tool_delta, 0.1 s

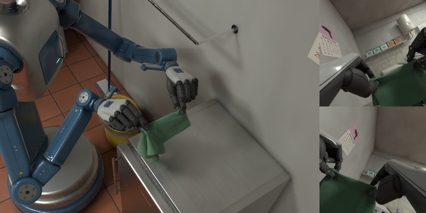R -13 1067 827, 77 41 -49, 25 -90 -36, 0, tips 17 58 175, 23 82 178, 10 64 89, -14 61 80, -31 59 72. L 136 1070 923, 16 64 -75, -38 74 55, 0, tips 27 -58 175, 24 -79 177, 10 -64 89, -14 -61 80, -31 -59 72. Camera 2176, 3 75 66, 100 -4 0

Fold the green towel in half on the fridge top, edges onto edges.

R500483513504499502500t507522492i504475490m500500500r500500500l501500500 L488514514502499500500t497479491i503522490m500500500r500500500l501500500
